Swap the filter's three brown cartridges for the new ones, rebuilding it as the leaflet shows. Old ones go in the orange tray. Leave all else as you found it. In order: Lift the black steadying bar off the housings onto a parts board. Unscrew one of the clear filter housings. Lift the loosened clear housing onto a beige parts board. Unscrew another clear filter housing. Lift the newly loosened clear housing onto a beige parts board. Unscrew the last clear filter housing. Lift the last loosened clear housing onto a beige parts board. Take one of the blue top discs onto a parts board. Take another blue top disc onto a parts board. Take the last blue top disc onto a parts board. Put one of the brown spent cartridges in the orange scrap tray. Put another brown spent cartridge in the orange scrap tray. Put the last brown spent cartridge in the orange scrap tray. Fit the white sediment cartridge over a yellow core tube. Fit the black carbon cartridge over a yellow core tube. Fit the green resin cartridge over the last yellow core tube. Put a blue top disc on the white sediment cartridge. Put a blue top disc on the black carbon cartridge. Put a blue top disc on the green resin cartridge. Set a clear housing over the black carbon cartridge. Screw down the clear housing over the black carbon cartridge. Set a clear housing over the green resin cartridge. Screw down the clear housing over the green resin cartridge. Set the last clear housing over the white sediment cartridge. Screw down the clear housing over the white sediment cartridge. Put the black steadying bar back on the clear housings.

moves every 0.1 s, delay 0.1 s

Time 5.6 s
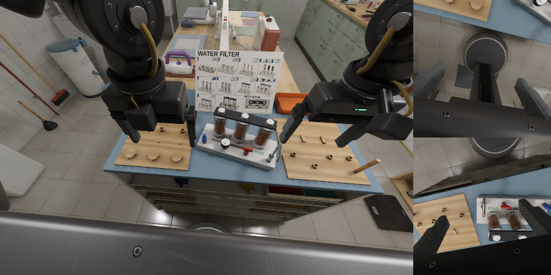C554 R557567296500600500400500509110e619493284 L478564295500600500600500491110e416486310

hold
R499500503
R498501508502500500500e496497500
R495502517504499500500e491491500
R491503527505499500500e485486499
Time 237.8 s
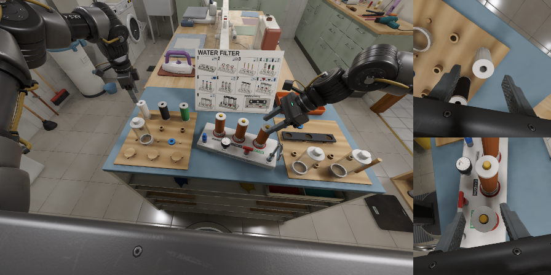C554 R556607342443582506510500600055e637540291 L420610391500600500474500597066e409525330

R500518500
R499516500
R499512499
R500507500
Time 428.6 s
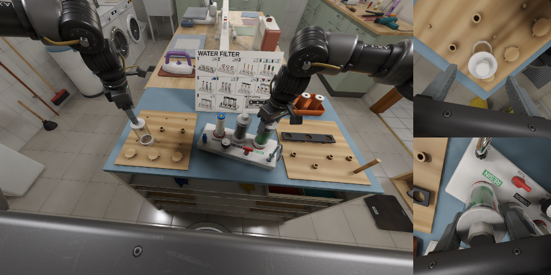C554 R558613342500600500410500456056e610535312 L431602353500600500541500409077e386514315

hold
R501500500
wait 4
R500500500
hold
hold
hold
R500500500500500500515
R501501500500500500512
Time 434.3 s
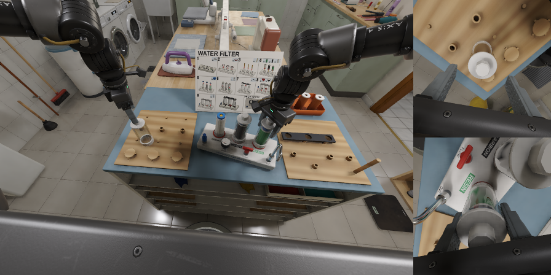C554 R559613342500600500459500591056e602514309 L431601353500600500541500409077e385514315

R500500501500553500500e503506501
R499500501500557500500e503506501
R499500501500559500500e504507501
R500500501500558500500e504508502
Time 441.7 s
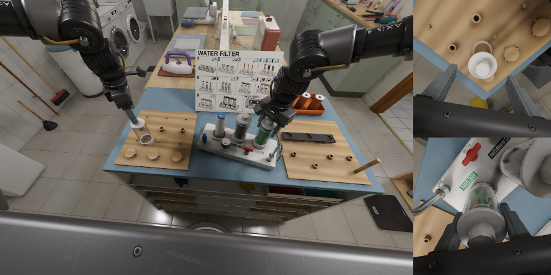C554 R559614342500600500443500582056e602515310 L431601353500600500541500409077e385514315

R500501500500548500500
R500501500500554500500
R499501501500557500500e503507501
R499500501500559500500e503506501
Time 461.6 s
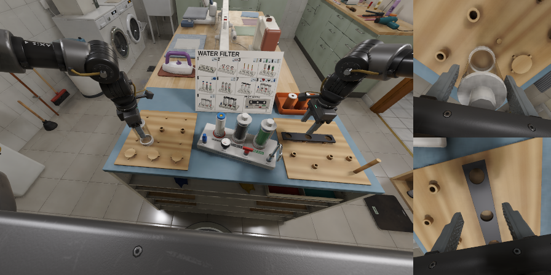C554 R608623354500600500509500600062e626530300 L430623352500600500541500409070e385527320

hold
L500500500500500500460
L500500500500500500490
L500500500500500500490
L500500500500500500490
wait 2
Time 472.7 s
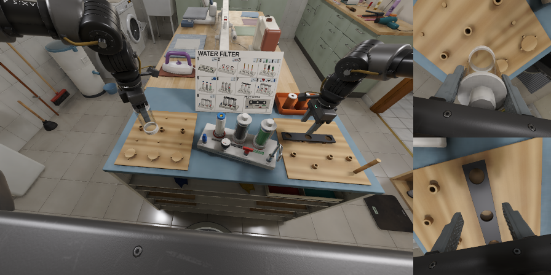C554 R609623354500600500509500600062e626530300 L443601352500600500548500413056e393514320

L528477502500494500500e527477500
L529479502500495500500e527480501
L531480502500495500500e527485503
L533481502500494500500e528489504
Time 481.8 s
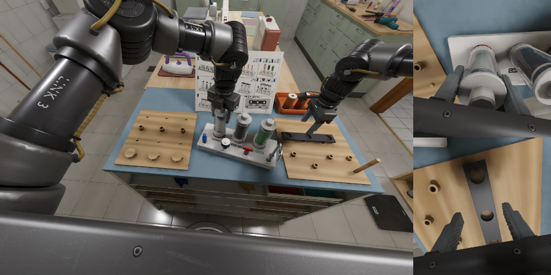C554 R608623354500600500509500600062e626530300 L515612358500600500580500440056e464522329

L500502500500537499500
L500502500500546499500
L500502500500552499500
L499502500500555499500
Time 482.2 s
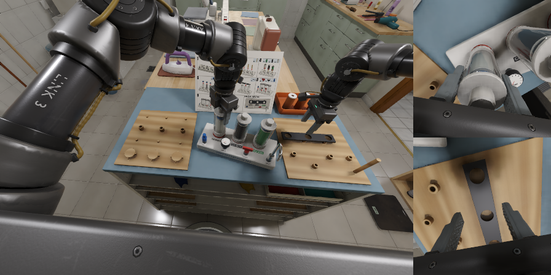C554 R608623354500600500509500600062e625530300 L515612358500600500545500411056e464520328

L499502500500556500500
L499502501500555500500
L499503501500555500500
L499502501500556500500
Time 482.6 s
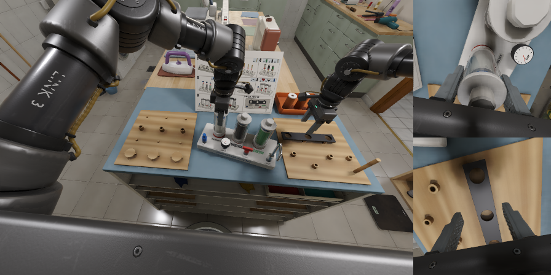C554 R608623354500600500509500600062e625530300 L515612358500600500472500404056e466516325

L499502501500556500500
L499502502500555500500
L500503502500555500500
L500502502500555500500
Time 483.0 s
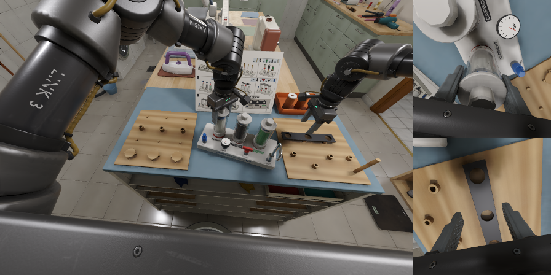C554 R608623355500600500509500600062e626530300 L515613357500600500414500450056e469512323

L500502502500556500500
L500502502500556500500
L500502502500556499500
L501502502500555499500
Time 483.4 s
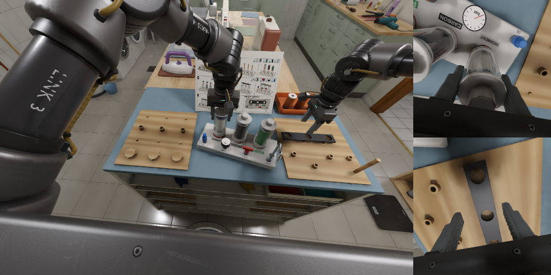C554 R609623355500600500509500600062e626530300 L515613357500600500403500523056e472509320

L501502502500556499500
L501502502500556499500
L501502502500556499500
L501502502500555499500
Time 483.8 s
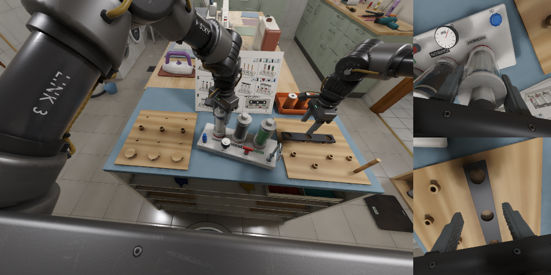C554 R609623355500600500509500600062e626530300 L515613357500600500445500583056e474507318

L501502501500555499500
L502502501500555499500
L502502501500555499500
L502502501500553499500
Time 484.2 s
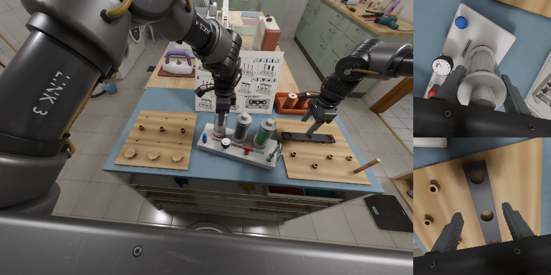C554 R609623354500600500509500600062e626530300 L515613358500600500516500599056e474507317

L502502500500548499500
L502502500500539499500
L501502500500530499500
L501502500500518499500
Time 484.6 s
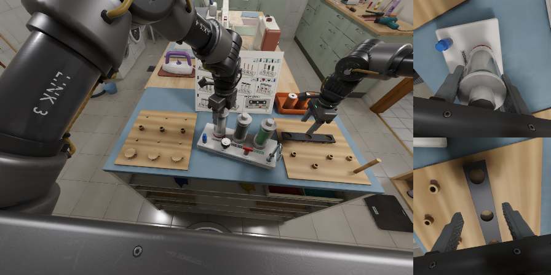C554 R609623354500600500509500600062e626530300 L515613358500600500572500569056e474507317

hold
hold
hold
L500500500500500500500
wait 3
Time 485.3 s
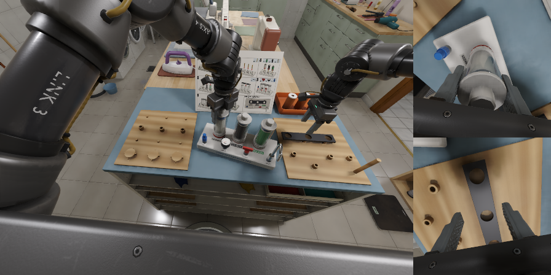C554 R608623354500600500509500600062e626530300 L515613358500600500582500557056e474507317

L500500500500500500514
L501501500500500500512
hold
L500501499
L500500499500498500500e495503504
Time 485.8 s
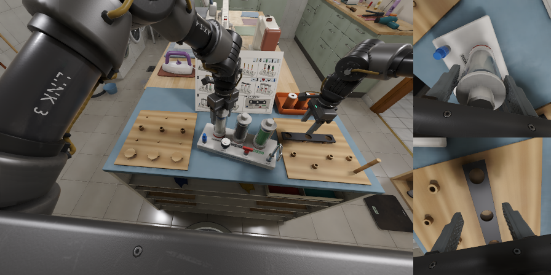C554 R608623354500600500509500600062e625530300 L515613358500600500582500557068e474507317

L500500500500491499500e491506508
L500500500500482499500e487511512
L500500501500470500500e484517516
L500500500499460500500e482524519
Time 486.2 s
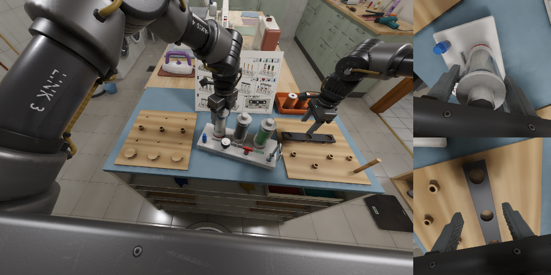C554 R608623354500600500509500600062e626530300 L515613358501600500572499570068e471509320

L500500500499453500500e484526518
L499501499500448500500e488523513
L499500499500446501500e493517509
L500500499500446501500e496514506
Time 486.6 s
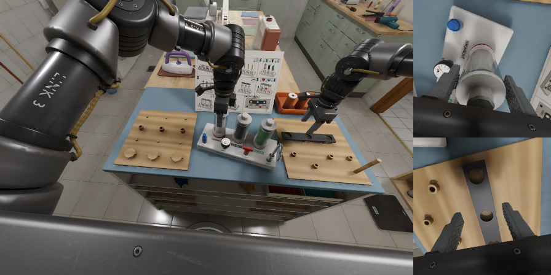C554 R608623354500600500509500600062e626530300 L515613357501600500513500599068e465518327

L501499500500445500500e497512506
L500501500500445500500e497510504
L499500500500445500500e498509503
L499500499500445500500e498510503
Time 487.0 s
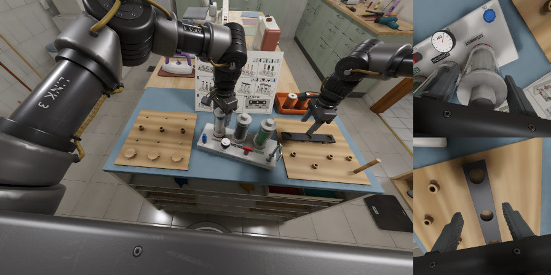C554 R608623354500600500509500600062e625530300 L515613358501600500442500581068e463523329

L500500500500445500500e500505502
L500500500500445500500e501502501
L500500500500446500500e501501500
L500500499500446500500e501500500
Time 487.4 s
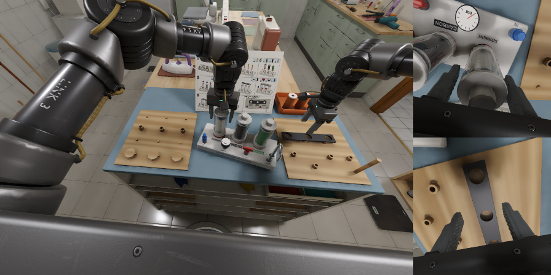C554 R608623354500600500509500600062e626530300 L515613358500600500402500519068e462525330

L500499500500445500500e501500500
L500499500500445500500e501499500
L500500499499445500500e500502501
L500500500499445500500e500501500
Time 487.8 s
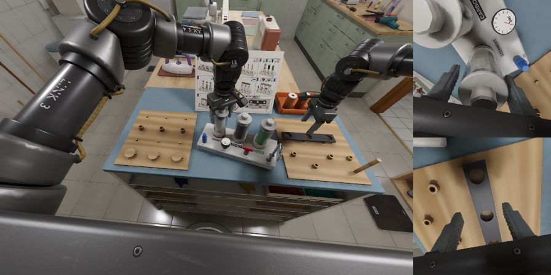C554 R608623354500600500509500600062e626530300 L515613358500600500415500447068e462526330

L500501500500445500500e500501500
L499500500500445500500e501500500
L499499500500445500500e500501501
L499500500500445500500e501500500
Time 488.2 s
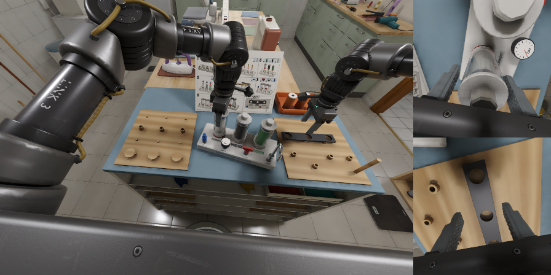C554 R608623354500600500509500600062e625530300 L515613357500600500475500403068e462526330

L500500499500445500500e502498499
L500500499499446500500e501499499
L500500500499450500500e501499500
L500500500500456500500e500501501
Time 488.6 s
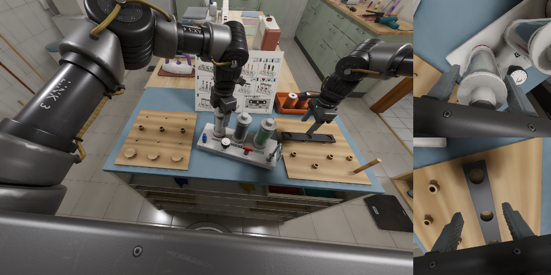C554 R608623354500600500509500600062e625530300 L515613357500600500547500412068e462526330

L500500500500465500500e499502501
L499500500500475500500
L499500500500486500500
hold
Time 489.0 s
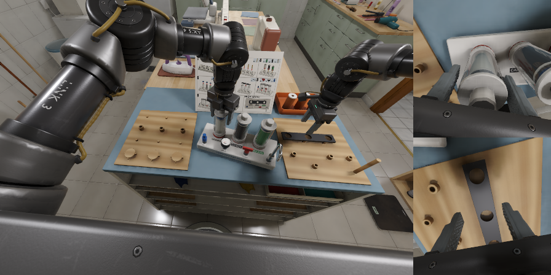C554 R608623354500600500509500600062e626530300 L515613358500600500581500441068e462527330

hold
hold
L500499500500501500460
L500499500500500500460
L500500500500500500460
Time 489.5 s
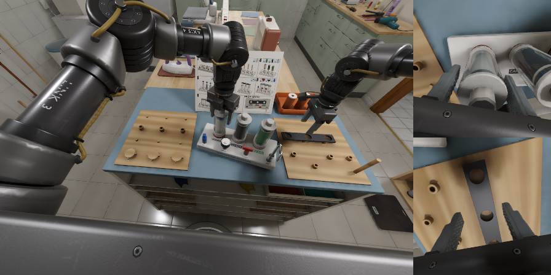C554 R608623354500600500509500600062e626530300 L515613358500600500582500442060e462527330

L500500500500500500460
L500500500500502500490
L500500500500509500490
L500500500500519500490
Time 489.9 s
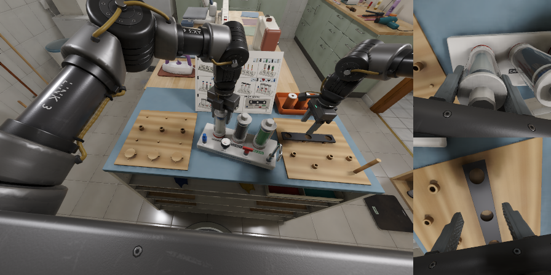C554 R608623354500600500509500600062e626530300 L515613358500600500581500441057e462527330

L500501500500531500500
L500501500500540500500
L499501500500547500500
L499501500500552500500e503486495
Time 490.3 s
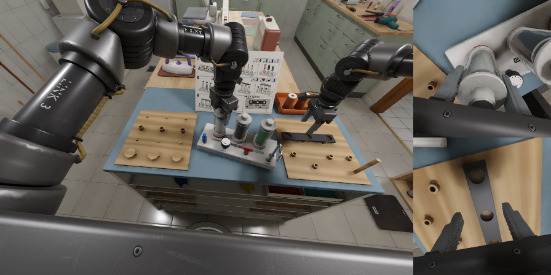C554 R608623354500600500509500600062e626530300 L515613358500600500547500412057e463525330

L499501501500555500500e504485494
L499501501500555500500e505486493
L499501501500555500500e504490494
L499501501500555500500e502494497
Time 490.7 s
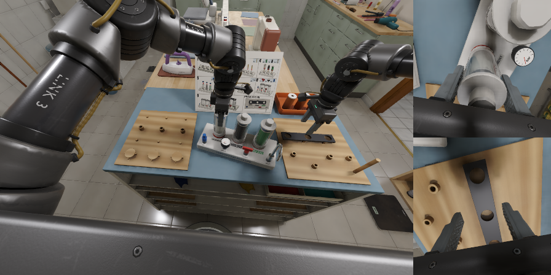C554 R608623355500600500509500600062e625530300 L515613358500600500474500403057e465520328

L500501501500554500500e500499500
L500501501500555500500
L500501502500554500500e500500499
L500501502500555499500e498502501
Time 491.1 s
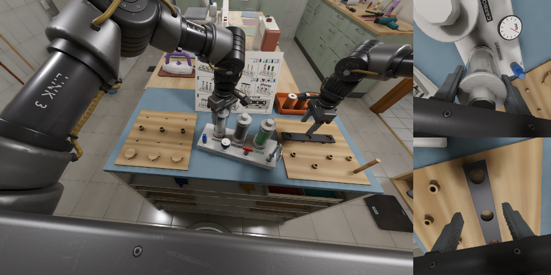C554 R609624354500600500509500600062e626530300 L515614357500600500415500447057e466518327

L500501502500555499500e497504502
L500501502500555499500e499500500
L500501502500554499500e500501500
L501501502500555499500e499502501
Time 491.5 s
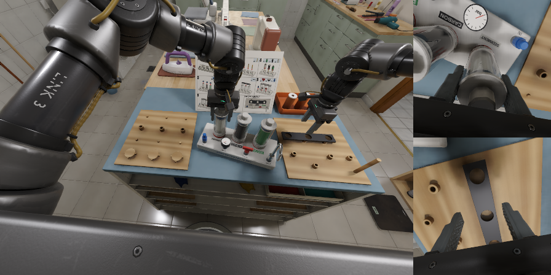C554 R608623354500600500509500600062e626530300 L515613357500600500402500519057e466518327

L501501502500555499500e499502502
L501501502500555499500e500501501
L501501501500555499500e500501501
L501501501500555499500e499501501
